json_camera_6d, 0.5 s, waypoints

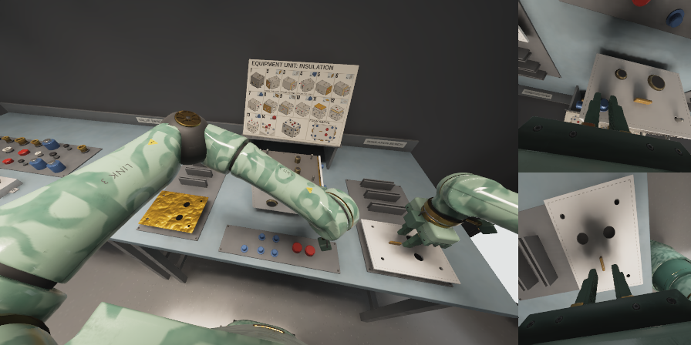R 423 188 497, 1 70 71, -17 71 -69, 26. L 154 81 521, 12 3 99, -99 -12 12, 15. Base. Camera 575, 0 -70 -71
{"right": {"position": [0.423, 0.188, 0.497], "rotation": [0.986, 0.117, -0.123, -0.169, 0.705, -0.688], "gripper": 0.026}, "left": {"position": [0.154, 0.081, 0.521], "rotation": [-0.124, 0.992, -0.016, -0.985, -0.122, 0.121], "gripper": 0.015}, "base": [0.000, 0.000, 0.000]}

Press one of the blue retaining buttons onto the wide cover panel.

{"right": {"position": [0.423, 0.188, 0.499], "rotation": [0.986, 0.117, -0.122, -0.169, 0.703, -0.690], "gripper": 0.026}, "left": {"position": [0.154, 0.080, 0.522], "rotation": [-0.124, 0.992, -0.009, -0.985, -0.122, 0.119], "gripper": 0.000}, "base": [0.000, 0.000, 0.000]}
